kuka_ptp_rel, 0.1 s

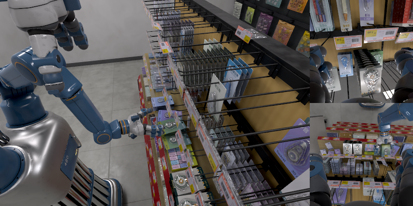R joints -19 18 6 54 -22 115 -73, 414 -169 655, 0 0 -100, 0 100 0, 115, tips 0 -72 116, 15 70 117, -15 70 117. L joints -44 69 -23 111 49 -71 -96, 581 16 245, 96 23 -13, -24 97 -2, 102, tips 0 63 117, 15 -62 118, -15 -61 118. Torso joints 325. Camera 531 -449 783, 9 73 -68, 99 -15 -3

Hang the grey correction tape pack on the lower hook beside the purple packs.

R: PTP_REL {A1 -0.03, A2 -0.05, A3 0.01, A4 0.07, A5 0.00, A6 -0.01, A7 0.04}
L: PTP_REL {A1 -1.82, A2 -1.57, A3 0.42, A4 -1.30, A5 2.90, A6 0.91, A7 -3.73}
L: GRIP(97.5)
L: SET_thumb({thumb_x 0.0, thumb_y -3.9, thumb_z 1.2})
L: SET_index({index_x 0.0, index_y 2.2, index_z 0.7})
L: SET_middle({middle_x 0.0, middle_y 2.6, middle_z 0.7})
